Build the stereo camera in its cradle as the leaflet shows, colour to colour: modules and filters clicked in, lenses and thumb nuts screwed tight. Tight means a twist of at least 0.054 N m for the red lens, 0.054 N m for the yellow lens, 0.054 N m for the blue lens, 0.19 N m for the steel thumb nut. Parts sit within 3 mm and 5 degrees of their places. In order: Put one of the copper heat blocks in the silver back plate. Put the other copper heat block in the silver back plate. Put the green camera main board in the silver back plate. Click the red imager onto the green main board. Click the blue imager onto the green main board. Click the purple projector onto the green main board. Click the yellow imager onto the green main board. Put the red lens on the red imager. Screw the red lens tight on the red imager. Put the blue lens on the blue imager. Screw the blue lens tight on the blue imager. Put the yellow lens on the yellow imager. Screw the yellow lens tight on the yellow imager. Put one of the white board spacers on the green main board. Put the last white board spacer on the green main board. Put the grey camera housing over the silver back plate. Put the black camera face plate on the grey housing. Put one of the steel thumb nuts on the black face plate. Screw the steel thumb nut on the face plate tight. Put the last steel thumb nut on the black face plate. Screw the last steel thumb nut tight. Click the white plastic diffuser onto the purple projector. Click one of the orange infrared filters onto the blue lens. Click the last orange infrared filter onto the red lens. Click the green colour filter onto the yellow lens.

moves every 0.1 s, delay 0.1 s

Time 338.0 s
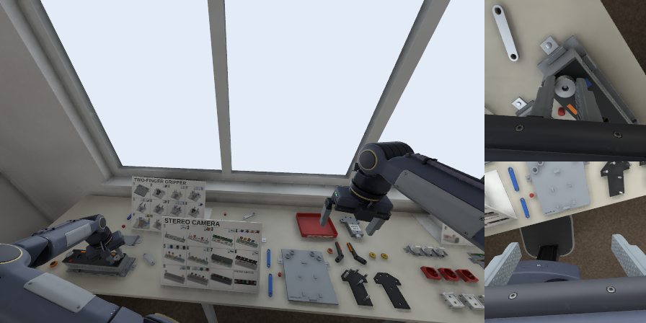C534 R573603318500600500597500476110e581541240 L363687339500600500420500440023e383582279

hold
hold
L501500500500499500515
L501500500500499500507
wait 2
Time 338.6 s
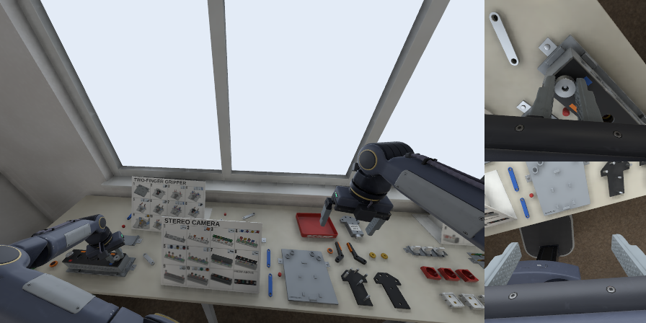C534 R573603318500600500597500476110e581541240 L363688339500600500419500441027e383582279

L500500499500496500500
L500499498500478500500
L501498498500458500500
L501498499500449500500
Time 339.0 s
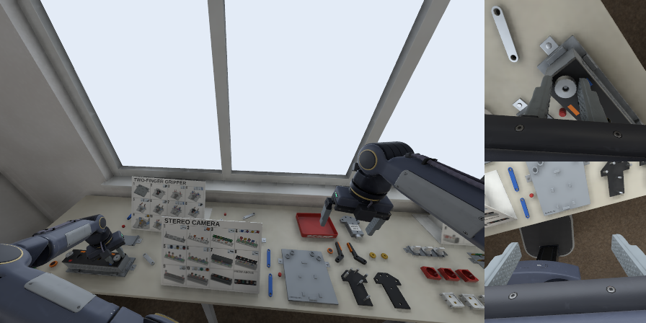C534 R573603318500600500597500476110e581541240 L363688339500600500434500424030e384581281

L501499499500446500500
L500498499500448501500
L501498499500448501500e506494507
L501499499501447500500
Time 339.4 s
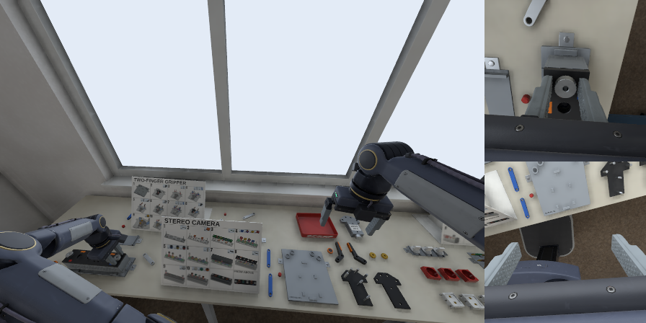C534 R573603318500600500597500476110e581541240 L363688339500600500509500400030e387578285

L500499499501447500500
L500498499500447500500
L501498499500447500500
L501499499500448500500
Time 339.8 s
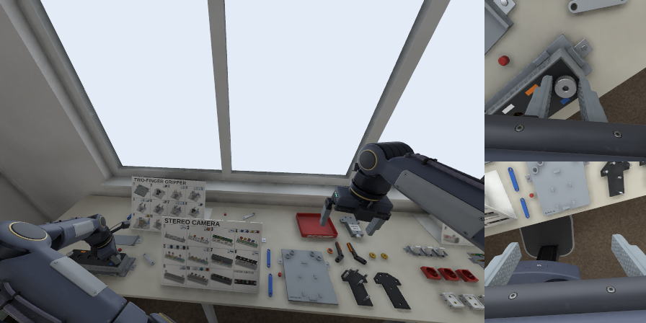C534 R573604318500600500597500476110e581541240 L363688339500600500578500438030e391575289

L501499498500448500500
L500499499500448500500
L501499499500446500500
L501499499500448500500
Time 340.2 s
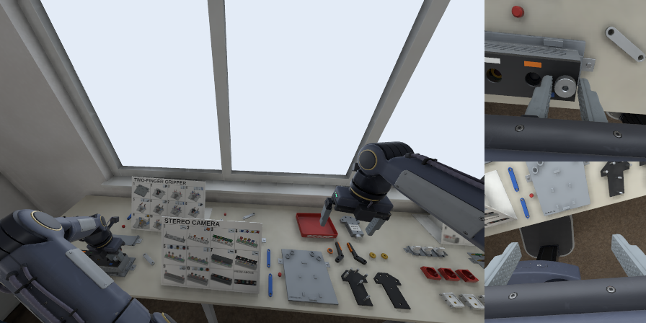C534 R573604318500600500597500476110e581541240 L363688339500600500599500514030e395573294

L501498498500448500500
L500498499500447500500e507498507
L500499499500447500500
L500499499500447500500
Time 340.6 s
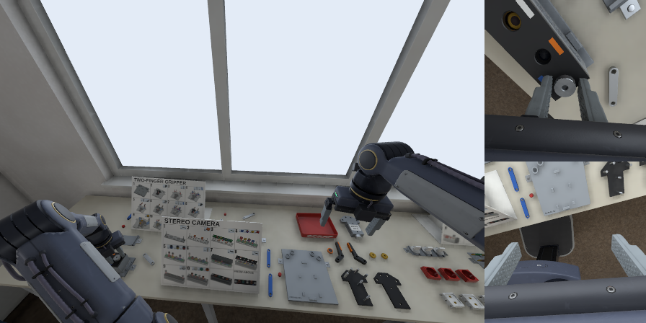C534 R573603318500600500597500476110e581541240 L362687339500600500559500580030e398572298

L501498499501447500500
L501499499501449500500
L501499499500448500500
L501499499500446500500
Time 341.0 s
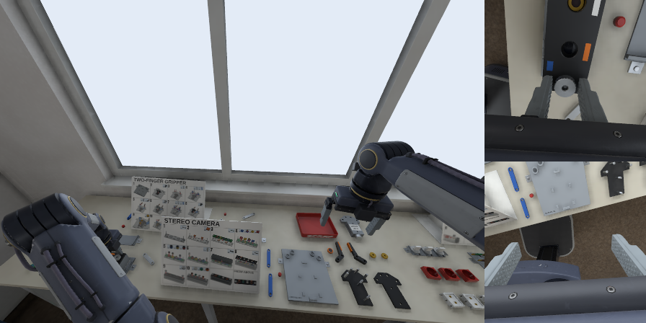C534 R572603318500600500597500476110e581541240 L363687339500600500483500599030e402571303

L501499499500448500500
L501499498500448500500
L500499499500451500500e507501509
L500499499500470500500
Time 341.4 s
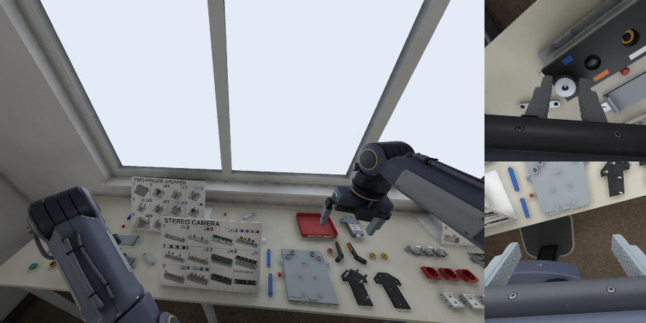C534 R572603318500600500597500476110e581541240 L363687339500600500417500556030e406572307

L501499499500490500500
hold
hold
L500498499500500501469
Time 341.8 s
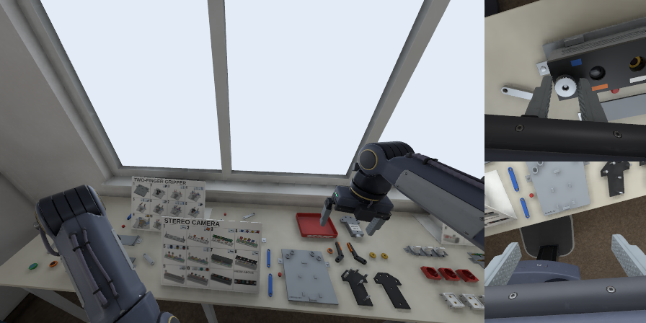C534 R572603318500600500597500476110e581541240 L363687339500600500409500541030e407572308

hold
hold
hold
hold
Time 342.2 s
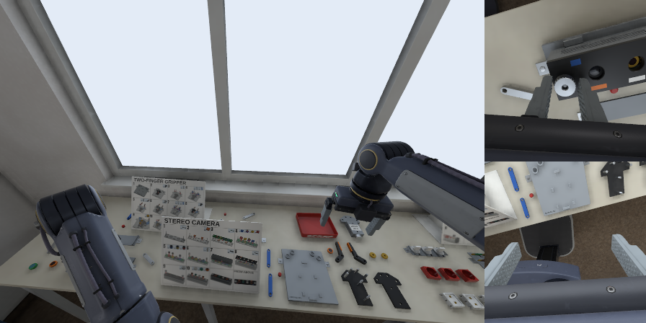C534 R572603318500600500597500476110e581541240 L363687339500600500409500541024e407571308

hold
L500499499500504500500
L500500499500523500500
L500500499500543500500
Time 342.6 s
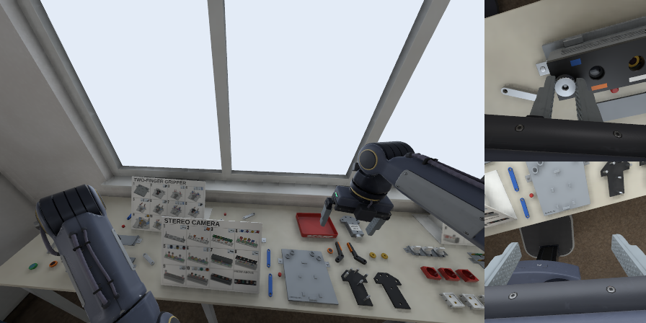C534 R572603318500600500597500476110e581541240 L363687339500600500412500547023e406571307

L500500498500552500500
L500501498500554500500
L500501498500553500500
L500501498500554500500
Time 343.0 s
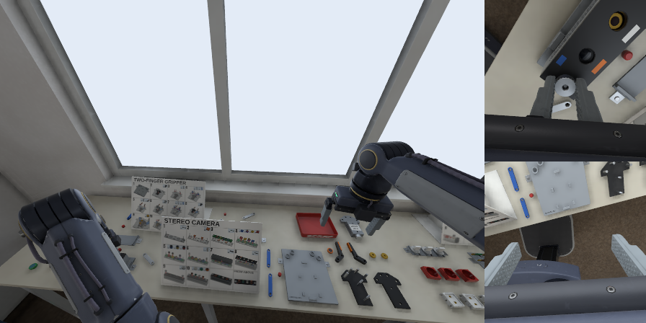C534 R572603318500600500597500476110e581541240 L362687339500600500470500595023e402571302

L500501499499554500500
L500501499499553500500
L500501499500553500500e488503487
L500501499500554500500
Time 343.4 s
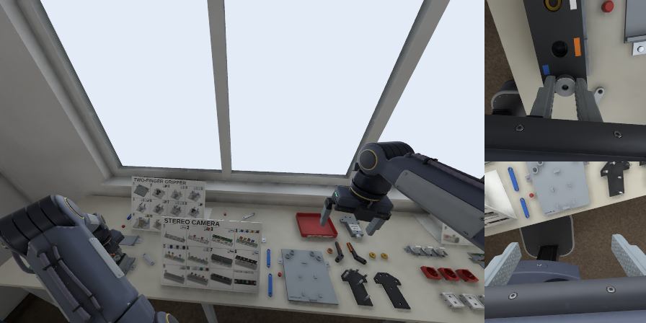C534 R572603318500600500597500476110e581541240 L362687339500600500549500587023e398572298

L500501499500554500500
L500501499500553500500
L500501499500554500500
L500501499500553500500
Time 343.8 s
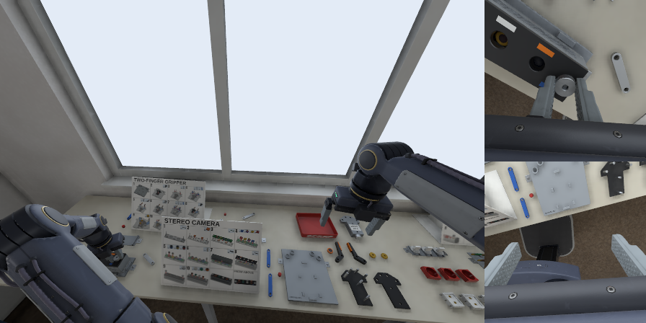C534 R572604318500600500597500476110e581541240 L362688339500600500597500523023e394573293

L500501499500553500500
L500501499500553500500
L500501499500553500500
L501501499500553500500e490508489
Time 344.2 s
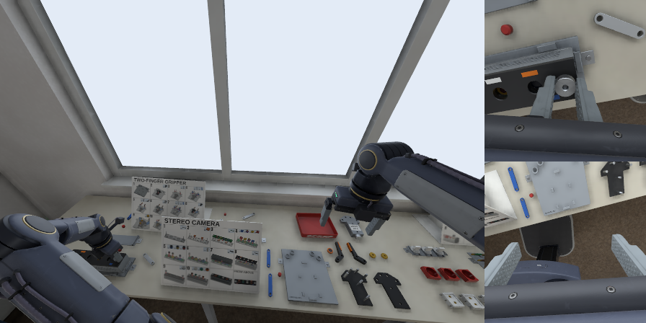C534 R572604318500600500597500476110e581541240 L362688339500600500584500446023e390575289

L501501499500554500500
L501501499500554500500
L501501499500553500500
L501501499500554500500
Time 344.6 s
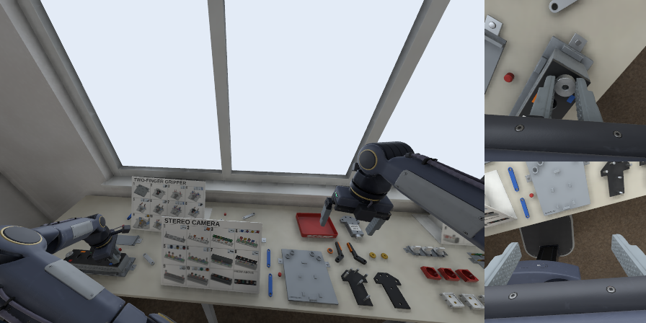C534 R573603318500600500597500476110e581541240 L362687339500600500518500402023e387578284

L501501499500553500500
L501501499500553500500
L501501498500554500500e491511489
L501501498500550500500
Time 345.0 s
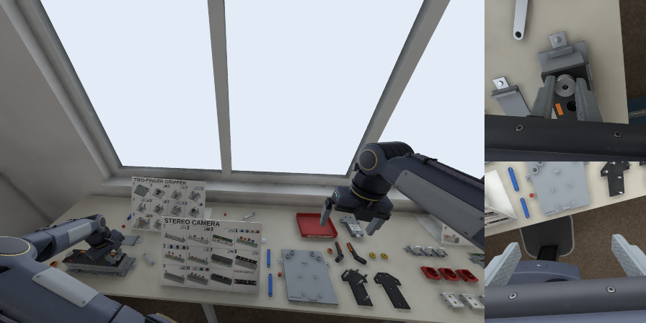C534 R573603318500600500597500476110e581541240 L362687339500600500440500420023e383582280

L501501498500530500500
L501501498500511500500
hold
hold
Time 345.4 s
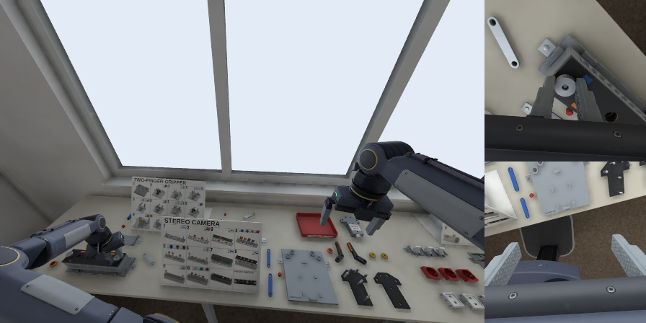C534 R572603318500600500597500476110e581541240 L362687339500600500415500447023e382583278

L501501498500499500515
L501501498500499500508
hold
hold
hold
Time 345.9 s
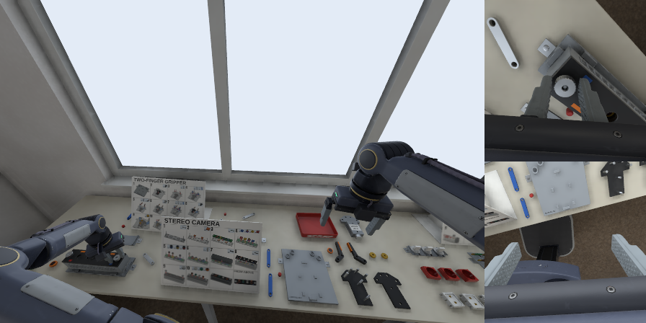C534 R573603318500600500597500476110e581541240 L363688339500600500415500447031e382583278

L501499499500500500500
L501499499500496500500
L501499499500478500500
L500498499500458500500
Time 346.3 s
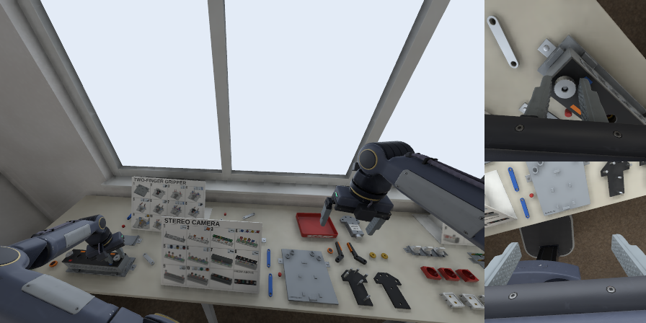C534 R573603318500600500597500476110e581541240 L363688339500600500424500435031e383582279

L501498500500450500500
L501499499500448500500
L501499499500447500500e506493507
L501498499500447501500
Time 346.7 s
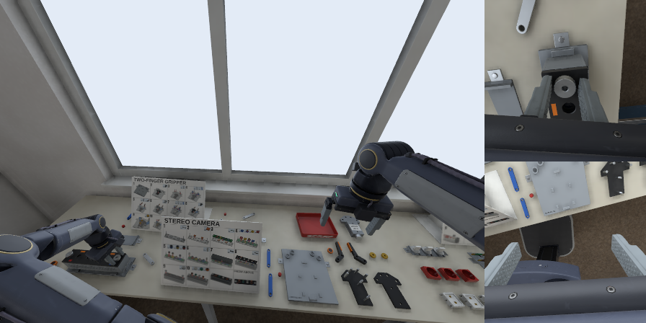C534 R572603318500600500597500476110e581541240 L363688339500600500492500400031e386579283

L500499498500448501500
L501499499501447500500
L501498499501448500500
L501498499500448500500
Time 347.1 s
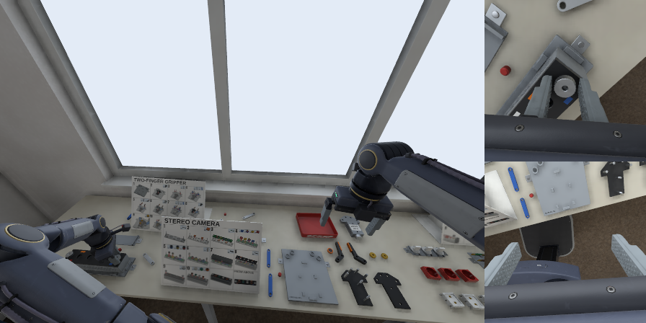C534 R573603318500600500597500476110e581541240 L363688339500600500566500425031e390576287

L501499499500448500500
L500499499500447500500e506497508
L500498499500449500500
L500499498500447500500
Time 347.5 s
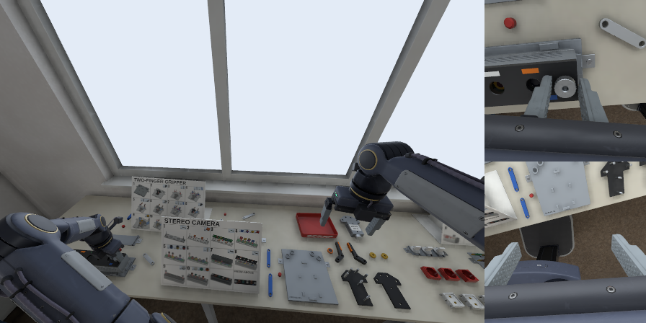C534 R573603318500600500597500476110e581541240 L362688339500600500600500494031e393574291

L501499499500447500500
L501499499500447500500
L501498499500447500500
L501498499501448500500
